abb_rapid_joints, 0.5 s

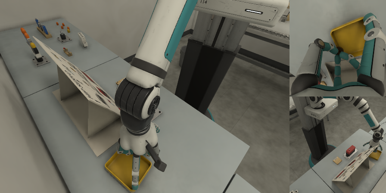R joints -3 71 67 0 42 79, 708 36 874, 0 0 -100, 24 -97 0, 9, tips 0 -12 133, 93 -30 143, 8 10 132, -8 10 132, -94 -30 143. Torso joints 853. Base. Camera 862 157 1334, -57 -39 -73, -59 81 3
MoveAbsJ [-3.0,70.6,67.1,0.4,42.4,78.7], vmax, fine, tool0;
g_MoveTo 9.3;
Set_thumb [0.0,-12.1,132.5];
Set_index [93.3,-30.1,142.8];
Set_middle [7.9,10.3,132.4];
Set_ring [-7.8,10.3,132.2];
Set_little [-93.5,-30.4,142.5];
Set_torso [852.6];
Set_base [0.0,0.0,0.0];

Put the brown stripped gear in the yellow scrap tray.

MoveAbsJ [-1.9,77.3,53.7,-0.2,48.8,80.9], vmax, fine, tool0;
g_MoveTo 0.0;
Set_thumb [0.0,-8.8,130.3];
Set_index [93.4,-30.1,142.7];
Set_middle [6.7,8.4,131.2];
Set_ring [-6.6,9.2,131.1];
Set_little [-93.6,-30.4,142.5];
Set_base [0.1,0.0,0.0];
